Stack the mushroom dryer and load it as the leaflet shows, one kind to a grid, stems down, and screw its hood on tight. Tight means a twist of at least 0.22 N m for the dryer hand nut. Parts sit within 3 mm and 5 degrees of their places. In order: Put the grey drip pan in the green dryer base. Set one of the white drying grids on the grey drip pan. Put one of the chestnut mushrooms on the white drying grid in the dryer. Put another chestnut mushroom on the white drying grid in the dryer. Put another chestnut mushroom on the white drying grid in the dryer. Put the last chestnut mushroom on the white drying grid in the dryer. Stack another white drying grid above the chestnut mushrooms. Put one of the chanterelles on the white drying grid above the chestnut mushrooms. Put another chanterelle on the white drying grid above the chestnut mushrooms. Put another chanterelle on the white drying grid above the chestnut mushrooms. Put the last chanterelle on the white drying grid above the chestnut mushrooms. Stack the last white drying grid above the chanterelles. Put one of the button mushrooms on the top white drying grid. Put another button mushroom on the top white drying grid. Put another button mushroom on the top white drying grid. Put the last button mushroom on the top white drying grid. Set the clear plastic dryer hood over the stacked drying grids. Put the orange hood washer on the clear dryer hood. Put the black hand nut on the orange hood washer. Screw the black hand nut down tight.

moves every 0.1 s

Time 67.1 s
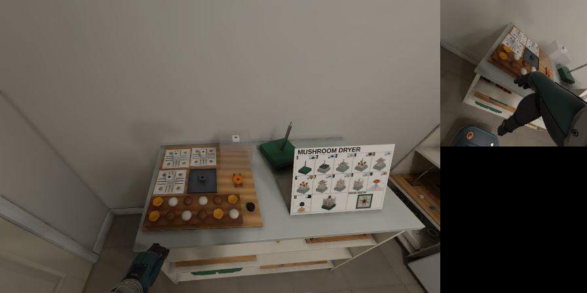C543 R444651280500600499504501600096t515488623i521606624m504606625r487607622l472604602e517639245 E502543

R500500499
hold
Ri501500500r500489501l500498501
Ri502500500m501500500r500458494l502476507
Ri502500500m502500500r502437467l506446496
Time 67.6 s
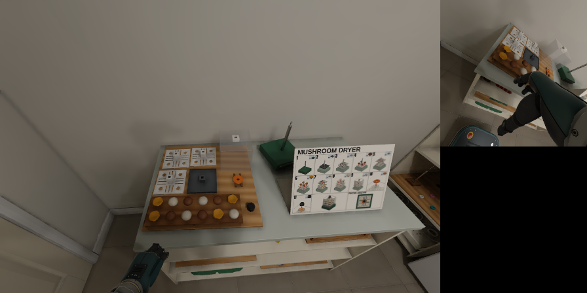C543 R444651279500600499504501600096t515488623i522605624m504606625r487589622l472597606e517639245 E502543

Rr503451448l507440468
Rl505463455
Rl501490466
Rl500500486
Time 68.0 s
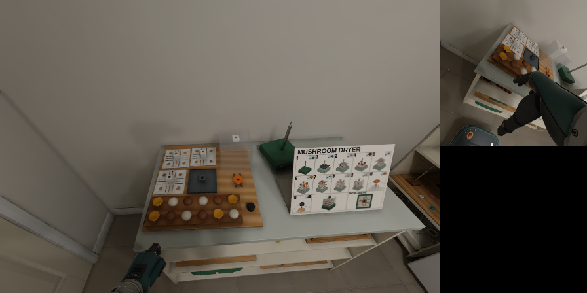C543 R444651279500600499504501600096t515488623i523606624m506606625r490540571l479538566e517639245 E502543

R500500500i500498501r500500495l500501494
R501500504t500506501i500491501m500494500e503500507
R503501510500500501500t500511501i500486501m500488500e508499517
R507503523500499503500t500512501i501488500m500488500e517497532
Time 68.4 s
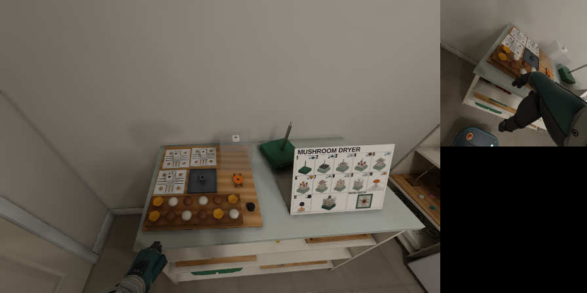C543 R445651281500600499504501600089t515494624i523596626m506600625r490540566l479539560e519639248 E502543

R511505536500499505500t500513500i501490500m500488500e527494546
R515506547500499507500t500512500i500489500m500488500e534490551
R516506552500499508500t500513500i500489500m500488500e536489542
R516506553500498508500t500502500i500501500m501496500e535489531
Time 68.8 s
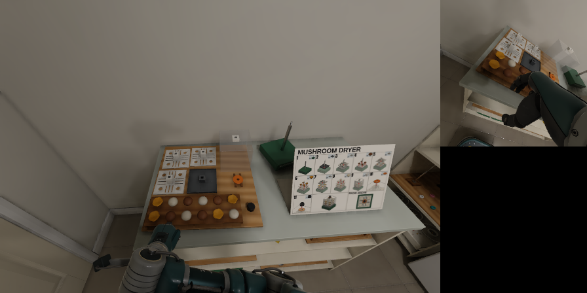C543 R450654299491600499502501600058t515510624i524581626m506584625r490540566l479539560e531635266 E502543

R516507552500498507500t500510499i500497499m500496499r500501499l500500499e531491522
R516507552501499507500t500501500i500496500m500497500r500501500l501500500e528492516
R516507552501499508500t500504500i500495500m500495500e525492513
R515506552501499508500t500508500i500496500m500495500r500500499l500500499e523491513
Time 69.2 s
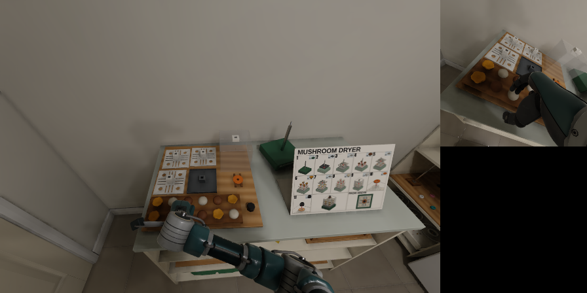C543 R457657323480598499500501600048t515515624i524578625m506578625r490541566l479539560e542632273 E502543

R516507553500498507500t501520497i499491499m500491498r500500497l500500498
R516507553500498507500t500502500i500498500m500498500r500499500l500501500
R516508553501499508500t500493501i500503500m500503501r500500501l500500501
R515507552501499508500
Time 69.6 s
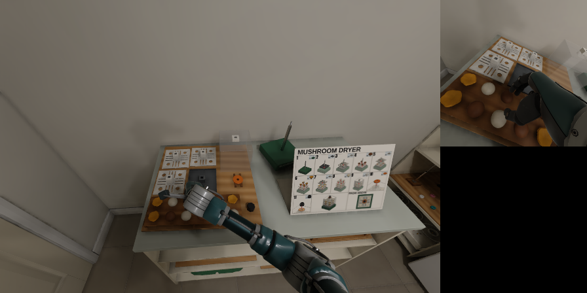C543 R462659342471596498498501600038t515522624i524575625m506575625r490540565l479539559e549628278 E502543

R515508552501499507500e509487517
R515507553501499507500
R516508553500499507500
R515508551500498507500
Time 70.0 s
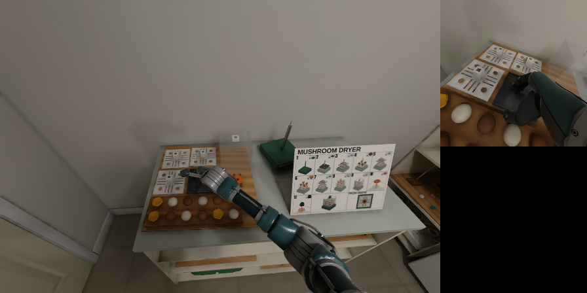C543 R469662367460591497496501600046t515517625i524577625m506578625r490540566l479539559e551622285 E502543

R514507548501498507500
R511506539501499505500
R507504526501500503500
R502503513500500502500
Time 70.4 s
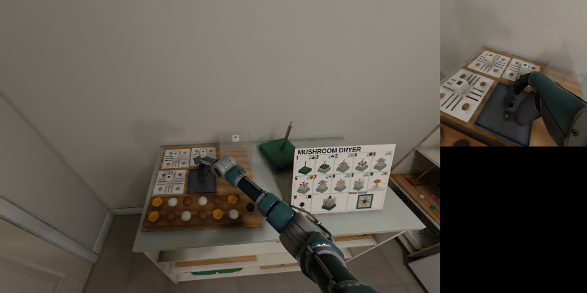C543 R473664381453588497495500600046t515517625i524577625m506578625r490540566l479539559e549617292 E502543

hold
hold
R499500498
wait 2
R498500498
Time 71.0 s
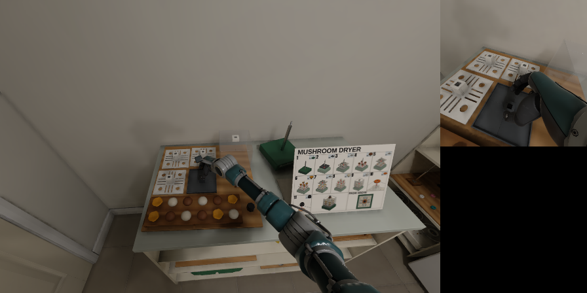C543 R474664382453588497495500600046t515517625i524577625m506578625r490540566l479539559e548616293 E502543

hold
hold
hold
R499502498
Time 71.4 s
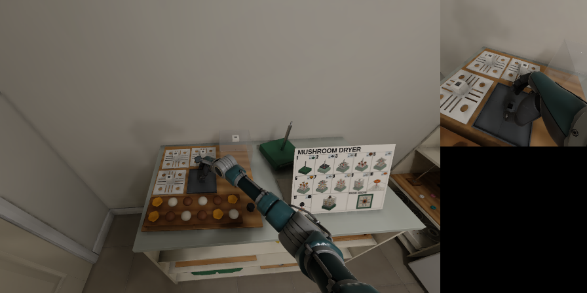C543 R473665382453588497495500600046t515517625i524577625m506578625r490540566l479539559e548616292 E502543

R499506498
R499511498
R499515498501501500500
R500517498
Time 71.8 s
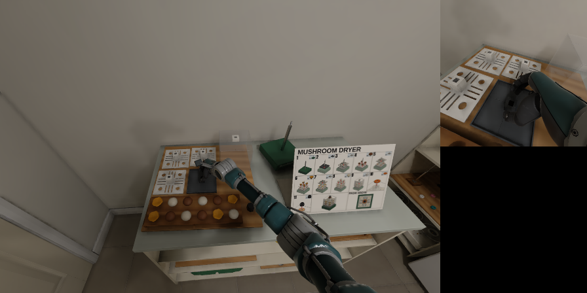C543 R473670381453588498496500600046t515517625i524577625m506578625r490540566l479539559e547617292 E502543

R500517498t500504500i500498500m500497500
R500513498t500510500i500492500m500491500
R499509498500501499500t500513500i500489500m500488500
R499504499t500512500i500489500m500488500
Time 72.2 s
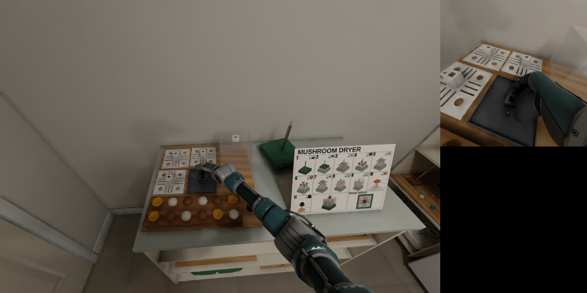C543 R474674381453588499496500600026t515527625i524569625m506568626r490540566l479539559e545619290 E502543

Rt500505500i500490500m500500499
Rt500503499i500499500m500498499
R499500498t501511496i499497498m500494497r500500498l500500498
R499497498t501519494i498493497m500490497r500500497l501500497e502496503
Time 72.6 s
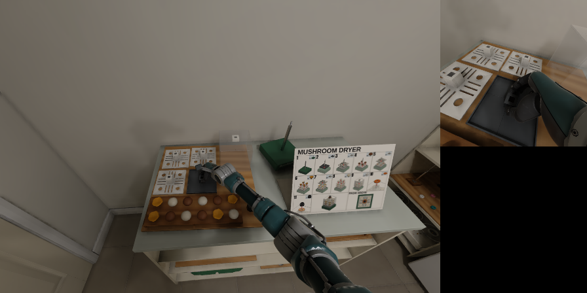C543 R474675381453588499497500600024t515529624i524568625m506567625r490540565l478539558e545619290 E502543

R499492499t501520493i499490497m500490496
R499482500m499489497r500500497l501501497
R499477499r500500497
R500477499l500500498
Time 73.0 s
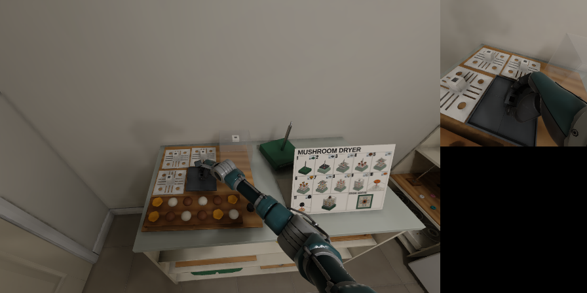C543 R474668381453588499497500600023t515529624i524567625m506567626r491540561l479540555e547618291 E502543

R500483499t502519494m500489496r500500497l500500498
R499490499
Rr500501497l500501498
hold
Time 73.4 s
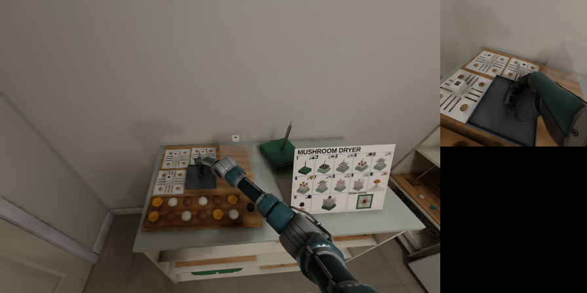C543 R474665381453588498497500600023t515529624i524567625m507567626r491541557l479541552e549617292 E502543

hold
Rr499501499l500501499
R499498499
R499492499
R499482499r500501499
R499466499
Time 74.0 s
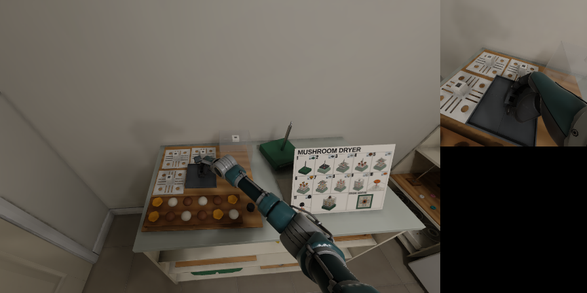C543 R474663381453588499496500600023t515529624i524567625m507567626r490542557l478542551e549616292 E502543

R500453499
R499446498e510485512
R499447498e508483513
R499459498e505486511
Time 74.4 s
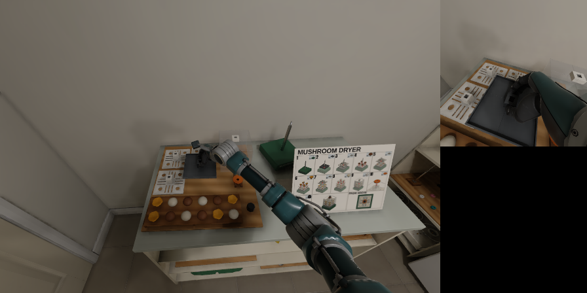C543 R474644381453588499497500600023t515529624i524567625m507567626r490542556l478542551e553611296 E502543

R499473499
R498488499
hold
R499499499
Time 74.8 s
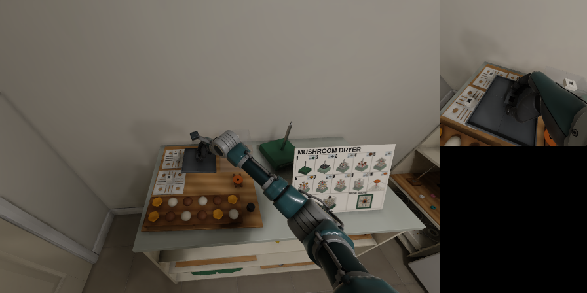C543 R474635381453588498496500600023t515529624i524567625m507567626r490542556l478542551e554609298 E502543

R499499499
hold
hold
hold
R498499499
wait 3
B499499502
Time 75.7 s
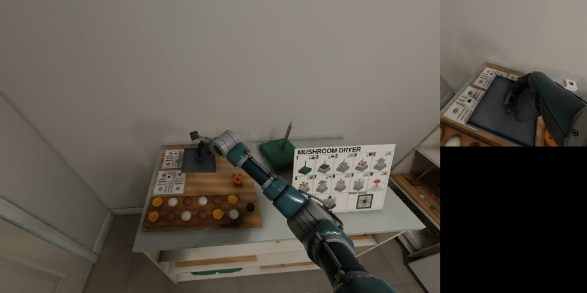C543 R473635381453588498496500600023t515529624i524567625m507567626r490542556l478542551e553609298 E502543

B498495507
B496488515
B493481523
B490475531
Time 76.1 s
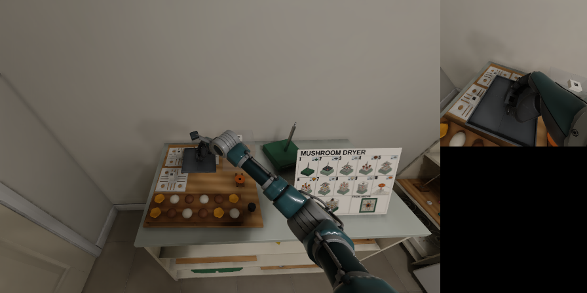C543 R474635381453589498496500600023t515529624i524567625m507567626r490542556l478542551e554609297 E502543

B488470539
B487464546
R500499499 B485459552
Rt503519494i498490497r500501500 B484454558
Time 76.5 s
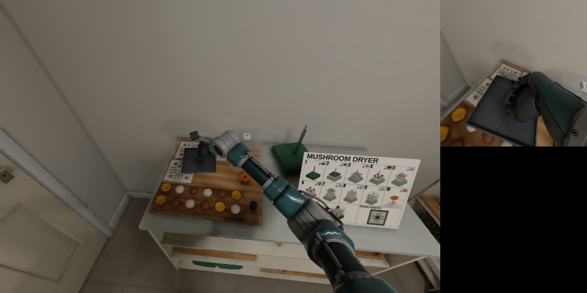C543 R474635381453588498496500600023t515529624i524567625m507567626r490542556l478542551e553609297 E502543

B482450564
B482446569
B481443573
B480440576
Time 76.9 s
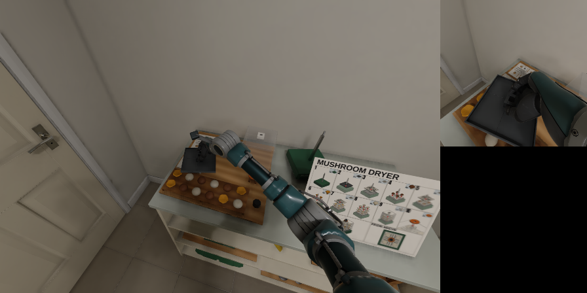C543 R474635381453588498496500600023t516529624i523567625m507566625r490543556l478542551e553609298 E502543

B479438578
B479437579
B479436580
B479437580
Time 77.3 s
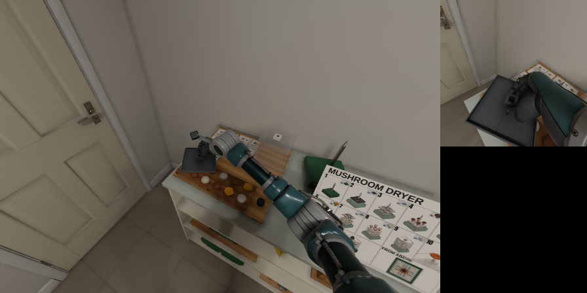C543 R474635381453588498496500600023t516529624i523567625m507566625r490543556l478542551e553609298 E502543

B479438579
Rt501519495 B480439577
B481441575
B481444571
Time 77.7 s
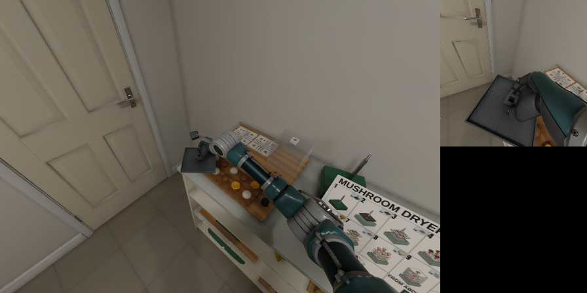C543 R474635381453588498496500600023t516529625i523567625m507566625r490543556l478542551e553609298 E502543

B482448566
B483452561
B485456556
B486461550
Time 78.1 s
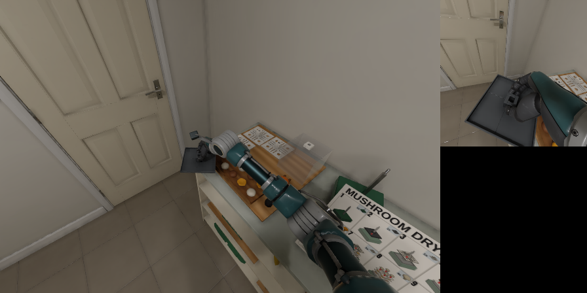C543 R473635381453588498496500600023t516529625i523567625m507566625r490543556l478542551e552609298 E502543

Rt500519494i499491498 B488467543
B489473535
B492479527
B494485520
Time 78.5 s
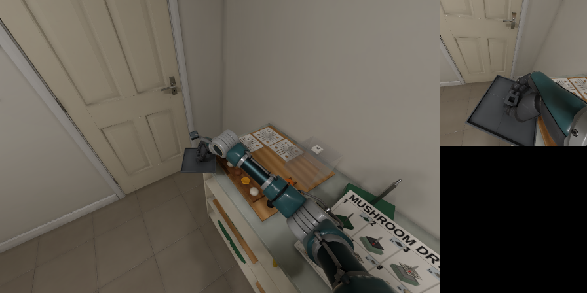C543 R473635381453588498496500600023t516529625i523567625m507566625r490543556l478542551e553609298 E502543

B497491512
hold
hold
hold
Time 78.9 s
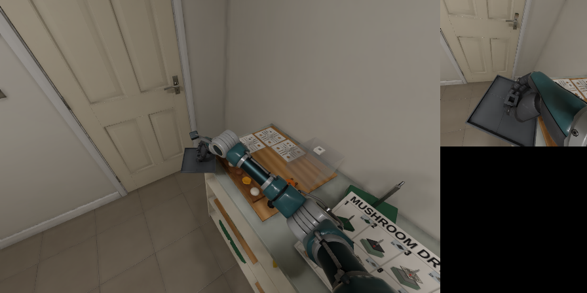C543 R473635381453588498496500600023t516529625i523567625m507566625r490543556l478542551e553609298 E502543

hold
hold
hold
R499502499
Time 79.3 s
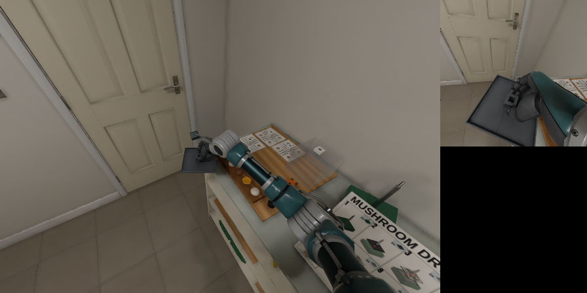C543 R474635381453588498496500600023t516529625i523567625m507566625r490543556l478542551e554609298 E502543

R498508499e499508501
R498517499e499517501
R499524499e499523500
R499526499e499523499
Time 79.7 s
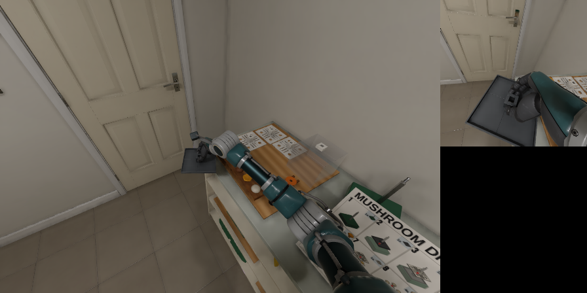C543 R474636381453588498496500600023t516529625i523567625m507566625r490543556l478542551e553608298 E502543

R499524498e499522500
R499523498e499522500
R499521499e499521500
R499519499e499520501
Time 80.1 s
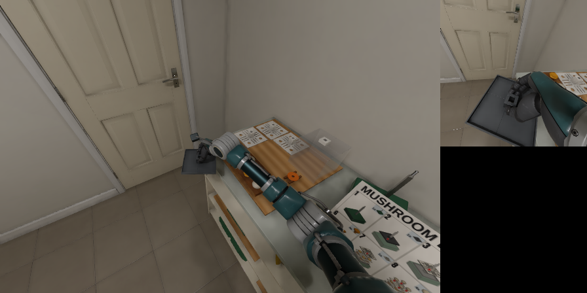C543 R474637381453588498496500600023t516529625i523567625m507566625r490543556l478542551e553609297 E502543

R499519499e499520501
R499520499e500521501
R499522499e499522501
R499520499e500522501
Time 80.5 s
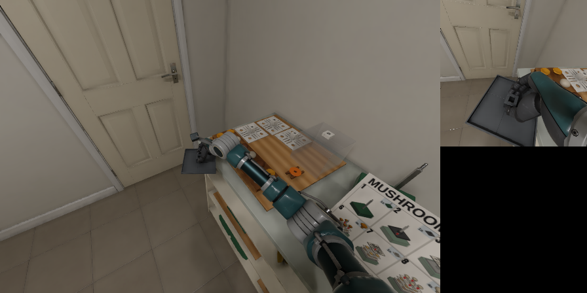C543 R474636381453588498496500600023t516529625i523567625m507566625r490543556l478542551e553609297 E502543

R499516499e500520502
R499508499e500513502
hold
hold
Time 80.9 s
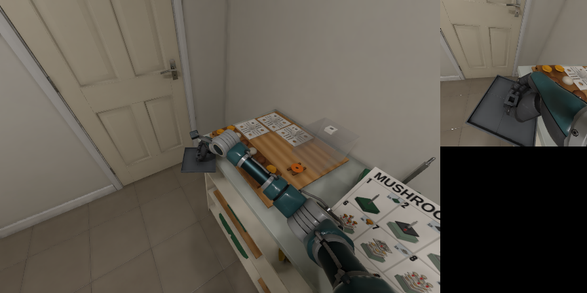C543 R473634381453588498496500600023t516529625i523567625m507566625r490543556l478542551e553609298 E502543

hold
hold
hold
B495498499
B484491499
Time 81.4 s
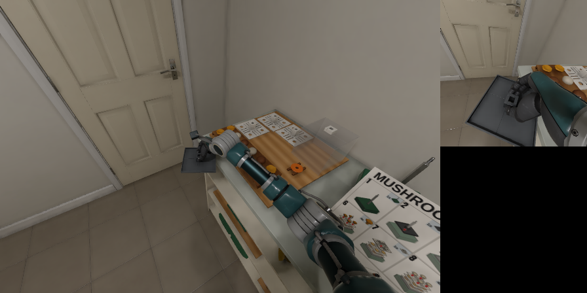C543 R474635381453588498496500600023t516529625i523567625m507566625r490543556l478542551e554609298 E502543

B472484498
B466480497
B472483497
B485491499
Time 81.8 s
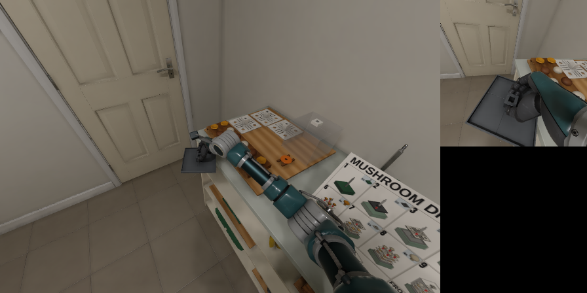C543 R473634381453588499496499600023t516529625i523567625m507566625r490543556l478542551e553609299 E502543

hold
hold
hold
hold
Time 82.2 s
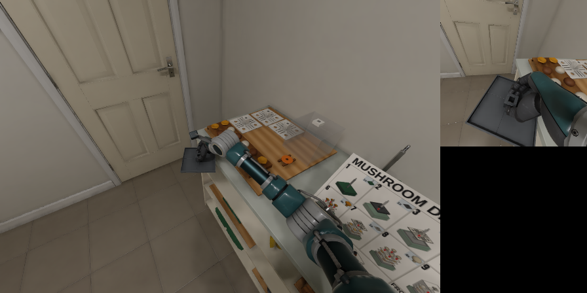C543 R473635381453588498496500600023t516529625i523567625m507566625r490543556l478542551e553609297 E502543

hold
hold
hold
hold
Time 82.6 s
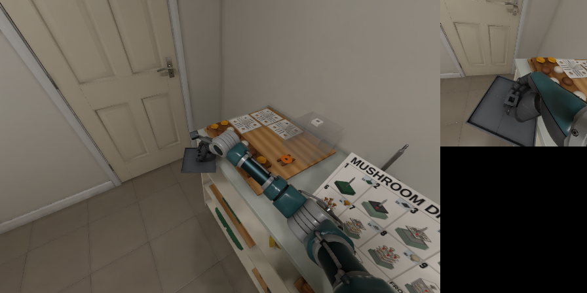C543 R474635381453588498496500600023t516529625i523567625m507566625r490543556l478542551e553609298 E502543

hold
hold
B503502500
B512506502
B524512503
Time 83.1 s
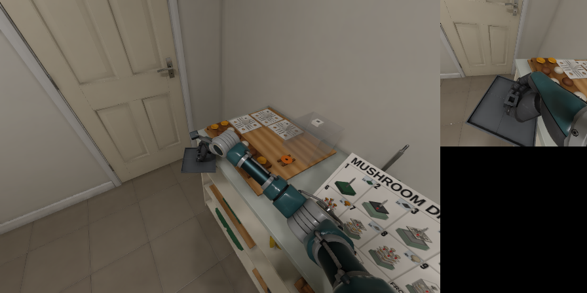C543 R473634381453588499496500600023t516529625i523567625m507566625r490543556l478542551e553609299 E502543

B533517505
B533517505
B525513504
B512506501
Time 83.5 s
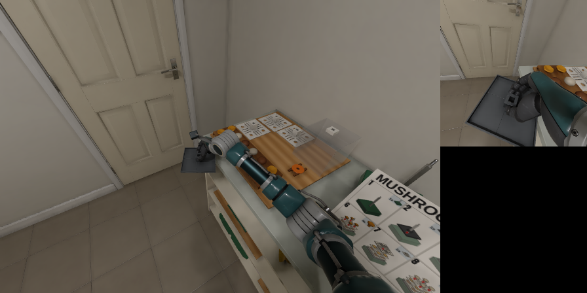C543 R474635381453589498496500600023t516529625i523567625m507566625r490543556l478542551e554609296 E502543

hold
hold
hold
hold
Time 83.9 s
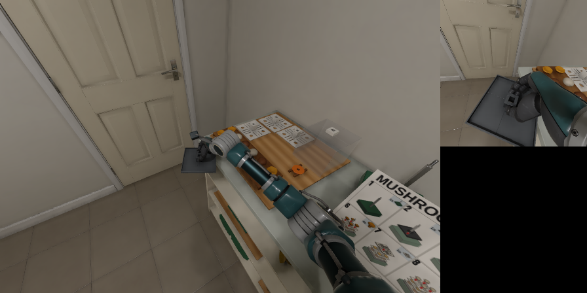C543 R474634381453588499496500600023t516529625i523567625m507566625r490543556l478542551e553609298 E502543

hold
hold
hold
hold
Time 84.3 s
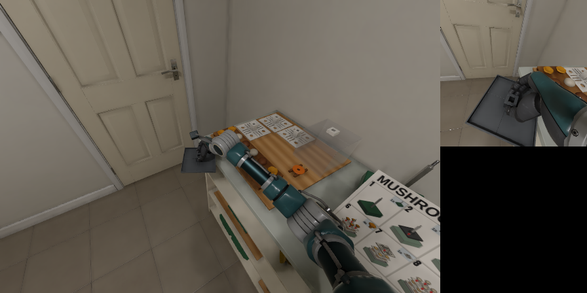C543 R473634381453588498496500600023t516529625i523567625m507566625r490543556l478542551e553609298 E502543

hold
hold
B496498500
B485493499
B470487498
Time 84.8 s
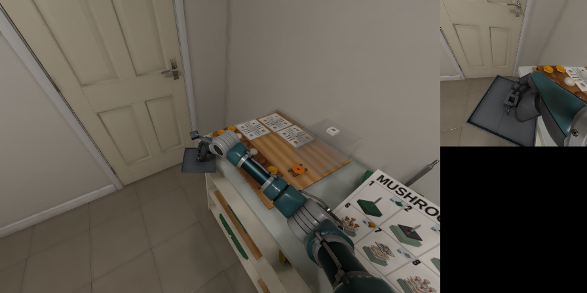C543 R474635380453588498496500600023t516529625i523567625m507566625r490543556l478542551e554609296 E502543

B461483497
B463483497
B475488498
hold
